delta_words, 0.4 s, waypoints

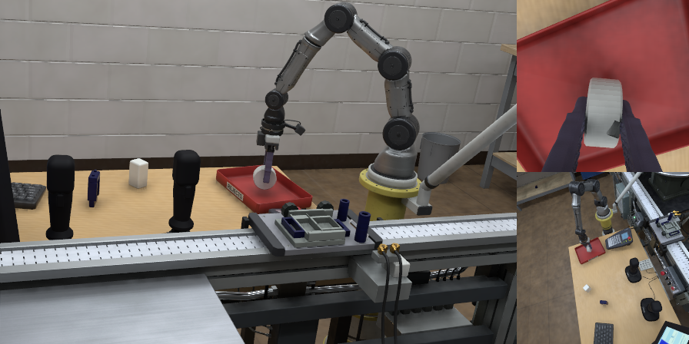R 117 784 1970, 0 100 0, 6 0 -100, 30. Camera 842, 4 37 93, 99 -12 0

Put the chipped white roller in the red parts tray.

R down 7 away 2 close 30
